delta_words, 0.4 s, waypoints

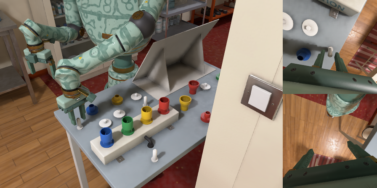R -453 591 960, 0 100 0, 94 0 -35, 110. L -243 627 689, 0 100 0, -67 0 -74, 32. Base. Camera 675, 0 60 80, 100 1 0

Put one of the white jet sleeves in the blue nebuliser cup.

R right 0 L right 0 tipaway 0 close 26 B500500500
